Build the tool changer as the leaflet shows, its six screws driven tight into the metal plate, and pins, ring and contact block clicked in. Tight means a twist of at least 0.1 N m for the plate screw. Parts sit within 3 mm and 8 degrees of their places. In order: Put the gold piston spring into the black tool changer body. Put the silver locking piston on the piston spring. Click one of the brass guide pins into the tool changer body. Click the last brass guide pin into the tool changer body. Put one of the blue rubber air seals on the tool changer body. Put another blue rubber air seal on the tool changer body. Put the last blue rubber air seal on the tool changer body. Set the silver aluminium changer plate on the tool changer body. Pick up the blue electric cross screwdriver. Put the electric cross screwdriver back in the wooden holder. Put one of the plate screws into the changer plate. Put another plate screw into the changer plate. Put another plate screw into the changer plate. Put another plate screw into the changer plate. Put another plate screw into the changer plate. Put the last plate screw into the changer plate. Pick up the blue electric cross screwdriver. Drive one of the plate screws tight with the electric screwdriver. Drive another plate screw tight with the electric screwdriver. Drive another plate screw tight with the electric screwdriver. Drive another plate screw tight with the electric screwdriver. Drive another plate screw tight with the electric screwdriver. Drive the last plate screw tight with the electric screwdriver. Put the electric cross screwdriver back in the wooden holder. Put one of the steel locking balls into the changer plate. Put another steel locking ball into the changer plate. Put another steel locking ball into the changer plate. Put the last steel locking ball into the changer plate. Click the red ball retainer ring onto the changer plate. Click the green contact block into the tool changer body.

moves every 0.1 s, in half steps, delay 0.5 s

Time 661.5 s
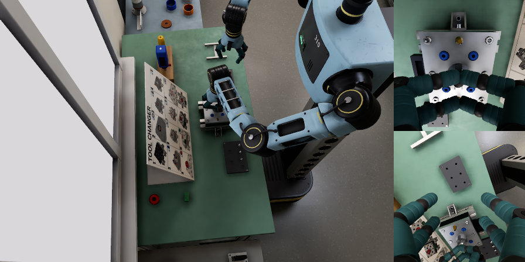C566 R529759449503600500593498465056t519464631i519536631m481536631r481464631e561690518 L517785404501600496400501495000t519506608i519494608m481494608r481506608e545716335

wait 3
Rt500489500i500511500m500511500r500490500 L503490492i500504497m500503498r500497498
Rt500477500i500523500m500522500r500478500 L506482485t500503500i500498499m500497500r500502500
Rt500473500i500528500m500528500r500472500 L514476465t500510501i500490501m500490501r500510501
Ri500522500 L524476445t500513501i500487501m500487501r500512501
Rt500490499r500487499 L534482425
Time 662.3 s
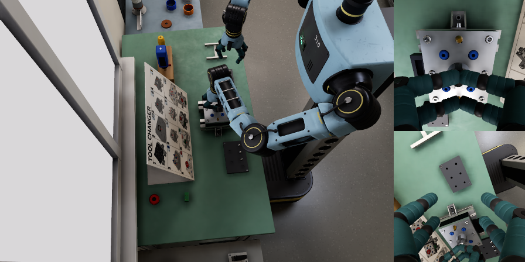C566 R529759449503600500593498465056t519464631i519536631m481536631r481464631e562690518 L517785404501600496400500495000t519506608i519494608m481494608r481506608e545716336

Rm500505499 L542490414
L545496409
L545500409500502497500
L545504409r500501500
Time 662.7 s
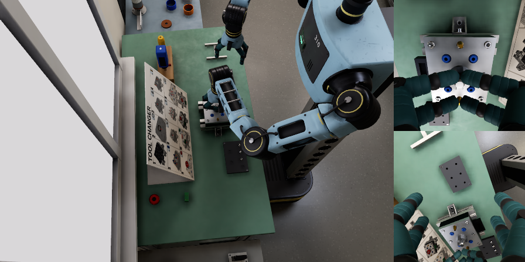C566 R529759449503600500593497465111t519436631i519563632m481563632r481437632e562690518 L519781398500600496400500495014t519516609i519485609m481485609r481515609e545716329

L545508409
L547516408
L547524408
L546536412
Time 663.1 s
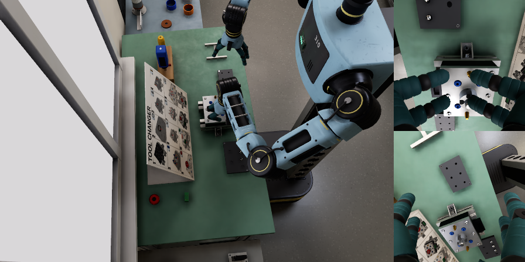C566 R529759449503600500594498465112t519435631i519566631m481566631r481434631e562690518 L526780384500600496400500495022t519519609i519481609m481481609r481518609e550715314

L544544418500502500500
L542548427
L538548433
L532542444e530486470
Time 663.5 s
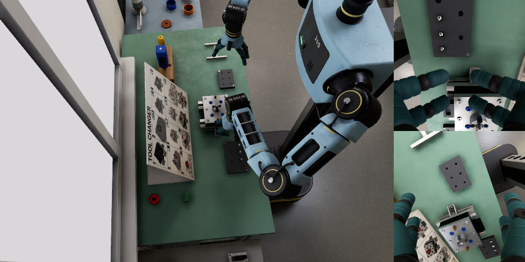C566 R529759449503600500593497465112t519435631i519566631m481566631r481434631e562690518 L533783368501600496400501496022t519519609i519481609m481481609r481519609e559713299

L528536453
L518526466
L511518478
L505510486
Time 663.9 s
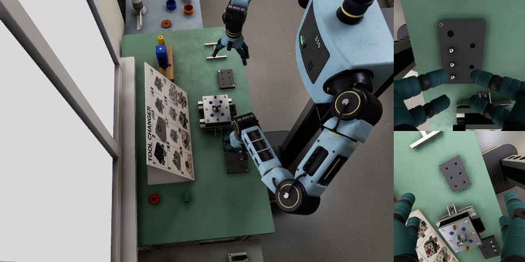C566 R529759449503600500593498465112t519435631i519566631m481566631r481434631e562690518 L540791355501600497400500496022t519519609i519481609m481481609r481519609e568710290

hold
hold
hold
R504502498497502500500t500505500i500494499m500494500r500506500
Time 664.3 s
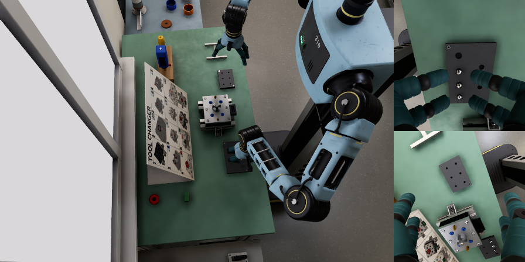C566 R529759449503600500593498465112t519435631i519566631m481566631r481434631e562690518 L544796348501600496400501496022t519519609i519481609m481481609r481519609e571709287

R506506495493504502500t500512500i500488499m500488500r500512500
R512510491485508504500t500512500m500488500r500512500
R518516489478512506500t500512500i500489500m500488500r500511500
R522522487472514507500t500512500i500488500m500489500r500511500
R524526485470516510500t500512500i500487500m500488500r500511500
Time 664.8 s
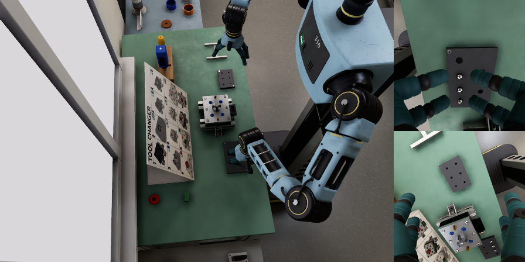C566 R529759449503600500593497464112t519435631i519565632m481565631r481435631e562690518 L544797348501600496400501496022t519519609i519481609m481481609r481519609e571709287

R522528484468518509500t500512500i500488500m500488500r500511500
R523528482467518510500t500512500i500488500m500489500r500511500
R523528482466518509500t500505500i500489500m500489500r500511500
R524526481466518509500t500505500i500495500m500495500r500504500
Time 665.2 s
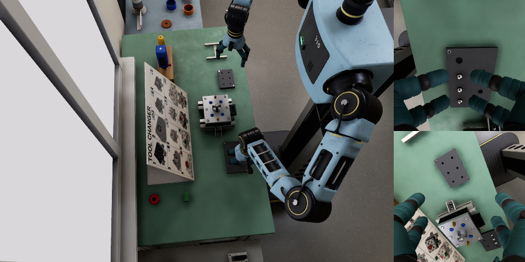C566 R531762447499599488591496459084t519451631i519551631m481551631r481449631e566688520 L544797348501600496400501496022t519519609i519481609m481481609r481519609e571709287

R523524480467518510500i500496500m500495500r500505500
R521524476467518510500i500497500
R520524473467518510500t500508499i500488498m500488498r500512498
R522524474466518509500t500503499i500496499m500496499r500504499
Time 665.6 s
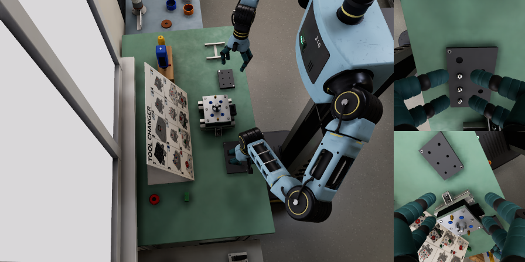C566 R534767444491595470587493451057t519465631i519537631m481538631r481461631e572684522 L544797348501600496400501496022t519519609i519481609m481481609r481519609e571709287

R522522474466518509500t500499500i500501500m500501500r500501500
R522520474467516508500r500497501
R522520471468516509500
R522520471468516509500
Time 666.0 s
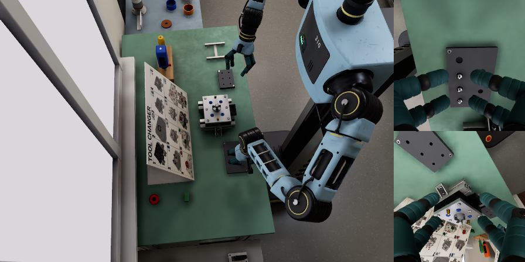C566 R538771441482587454581487443048t519468631i519532631m481532631r481467631e575684523 L544797348501600496400501496022t519519609i519481609m481481609r481519609e571709287

R521520468466518509500r500499500
R520518467466518509500
R518518466467518510500
R515520466468518509500
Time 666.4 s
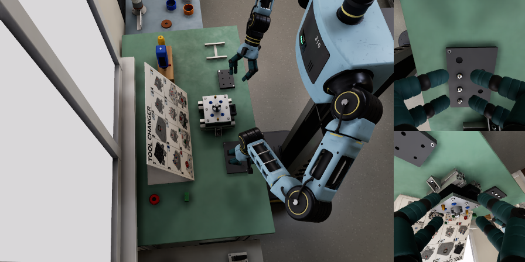C566 R541775437472575441576480438048t519468631i519532631m481532631r481468631e577687523 L544797348501600496400501496022t519519609i519481609m481481609r481519609e571709287

R517520468468520509500
R517520468468520509500
R516516465467518510500
R513516462467516510500
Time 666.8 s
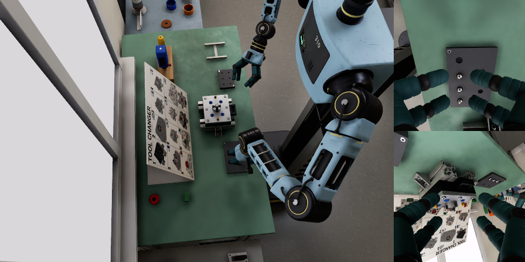C566 R544778431461560430571471436049t519467631i519533631m481533631r481467631e585697521 L544797348501600496400501496022t519519609i519481609m481481609r481519609e571709287

R513516462467516510500
R515516464468516509500
R516516462468518509500
R514514458470516507500
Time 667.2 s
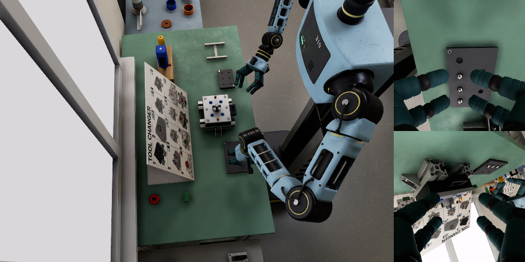C566 R546782426450544426565462434049t519467631i519533631m481533631r481467631e592707516 L544797348501600496400501496022t519519609i519481609m481481609r481519609e571709287

R514514448478512506500
R514512438488506503500
R514512438
R511508446
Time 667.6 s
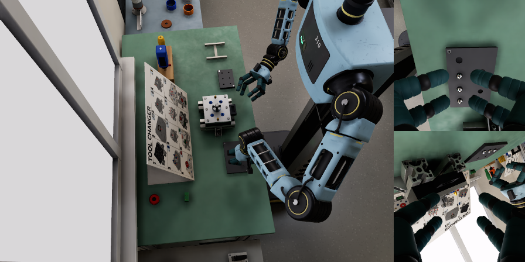C566 R548785420440526424561453436049t519467631i519533631m481533631r481467631e594717509 L544797348501600496400501496022t519519609i519481609m481481609r481519609e571709287

R509506462
R506504475
R505502486
hold
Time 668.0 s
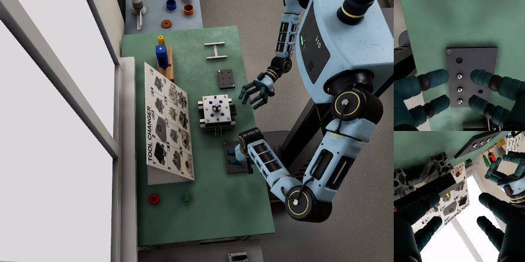C566 R551788410435516425559448438049t519467631i519533631m481533631r481467631e596725500 L544797347501600496400501496022t519519609i519481609m481481609r481519609e571709287

hold
hold
R502498511t500505500i500495500m500495500r500505500
R505496526
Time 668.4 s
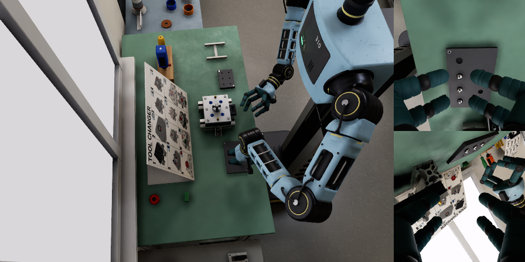C566 R552788405436516425559448438049t519467631i519533631m481533631r481467631e597728496 L544797347501600496400501496022t519519609i519481609m481481609r481519609e571709287

R509494552t500505500i500495500m500495500r500505500
R512494574501500498500t500505500i500495500m500495500r500506500
R513494587508500493500t500505500i500495500m500495500r500506500
R510492587515500486500t500505500i500495500m500495500r500506500
R509492582522502481500t500505500i500495500m500495500r500506500
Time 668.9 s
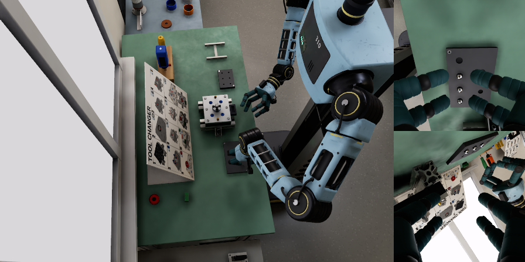C566 R552788406436517425559448438043t519470631i519530631m481530631r481470631e597727497 L544797347501600496400501496022t519519609i519481609m481481609r481519609e571709287

R510490577525502476500t500505500i500495500m500495500r500506500e505428556
R510490577528502476500t500505500i500495500m500495500r500506500
R511490576528500476500t500505500i500495500m500495500r500506500
R514492575528500476500t500505500i500495500m500495500r500506500
